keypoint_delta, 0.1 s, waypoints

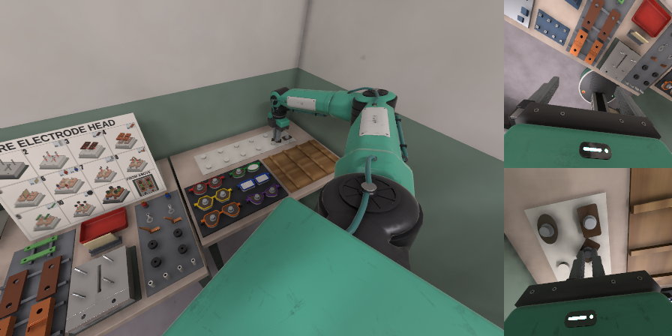R 125 559 764, 1 100 0, 49 0 -87, 14. L -484 292 6, 0 100 0, 65 0 76, 110. Base. Head -49 45. Camera 583, 0 71 70, 100 0 0

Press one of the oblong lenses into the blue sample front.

R500485500507500488493500512 L500500500499500499499500499 B500500500 E501500
